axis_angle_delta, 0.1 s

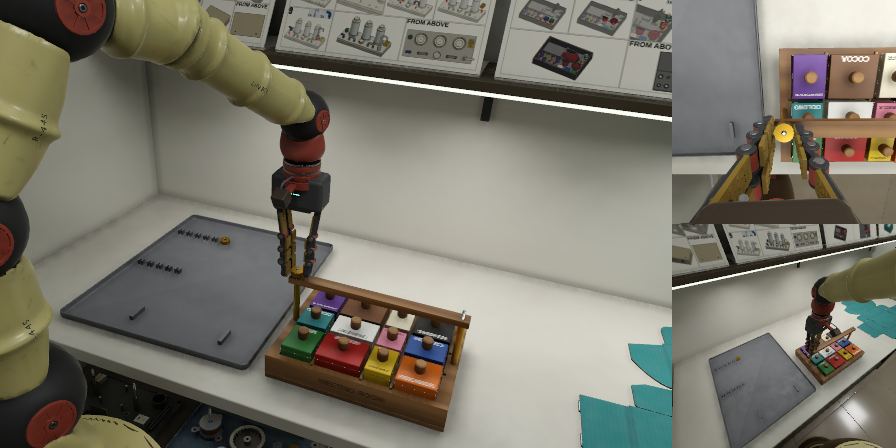R 511 74 1038, 0 1 -100, 46 -89 -1, 23. Base. Camera -55 -549 1545, 65 61 -45, 71 -70 6

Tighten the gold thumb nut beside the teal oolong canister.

position: 0.1 0.0 0.0; rotation: 0.00 0.00 -1.00 22.0; gripper: 0.0
base: 0.0 0.0 0.0
